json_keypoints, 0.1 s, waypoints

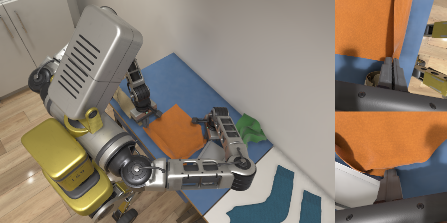R 460 -260 813, 0 0 -100, 65 76 0, 0. L 290 -22 838, -3 -21 -98, -99 13 0, 2. Base. Camera -84 -361 1789, 45 28 -85, 67 -73 11
{"right": {"points": [459.8, -259.9, 933.2, 453.5, -267.5, 813.2, 466.4, -252.2, 813.2]}, "left": {"points": [293.5, 3.0, 955.2, 279.5, -20.5, 837.8, 301.1, -23.4, 837.9]}, "base": [0.0, 0.0, 0.000]}

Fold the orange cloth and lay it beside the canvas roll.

{"right": {"points": [476.5, -259.8, 931.2, 470.1, -267.6, 811.2, 483.0, -252.0, 811.2]}, "left": {"points": [295.7, 3.1, 954.3, 283.0, -20.2, 836.6, 307.8, -23.5, 837.2]}, "base": [-0.2, 0.0, 0.000]}
